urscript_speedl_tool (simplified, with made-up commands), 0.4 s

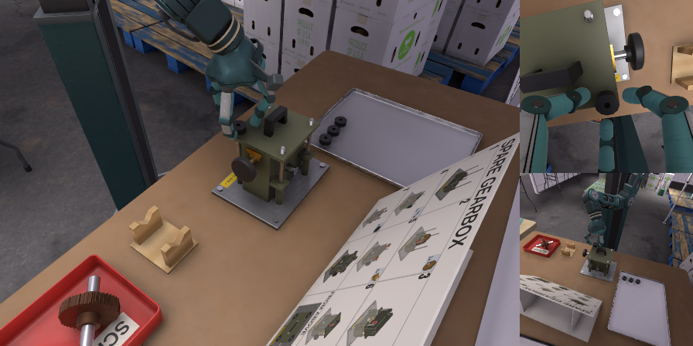R -37 401 539, 0 100 -1, -97 0 -24, 46, tips 0 -31 152, 27 16 152, -27 16 153. Base. Camera 571, 1 70 71, 100 -1 0

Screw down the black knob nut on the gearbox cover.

speedl(in_tool([0.001, -0.002, 0.024, -0.01, 0.00, -1.00]), a=5)
rq_move(175)
set_thumb([0.000, 0.000, 0.000])
set_index([0.000, 0.000, 0.000])
set_middle([0.000, 0.000, 0.000])
set_base([0.000, 0.000, 0.000])
